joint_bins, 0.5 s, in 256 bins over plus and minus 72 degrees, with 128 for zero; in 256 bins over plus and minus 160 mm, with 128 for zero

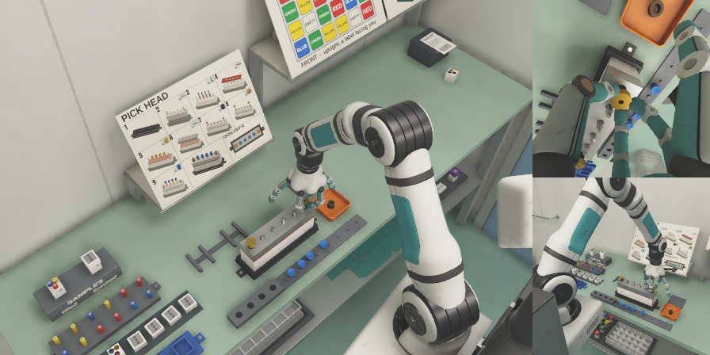R joints 23 33 108 0 39 -168, 531 -198 131, 0 0 -100, -82 58 0, 21, tips 0 -18 145, 89 -29 145, 11 15 145, -12 15 146, -89 -29 145. Torso joints 791. Camera -5 597 1409, 41 -48 -78, -76 -65 0

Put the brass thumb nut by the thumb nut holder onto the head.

128 129 128 128 128 147 10 128 128 128 128 128 128 128 128 128 128 128 128 128 128 128 128
